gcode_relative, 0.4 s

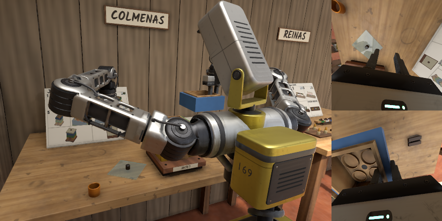R 484 -207 1082, 0 -2 -100, 0 -100 2, 22. L 439 336 1005, 0 0 -100, 100 0 0, 42. Base. Camera -406 457 1292, 88 -40 -25, -40 -92 4

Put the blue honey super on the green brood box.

T1 G91 G1 X-48.6 Y88.9 Z2.4 A0.0 B0.0 C0.0 S0.0
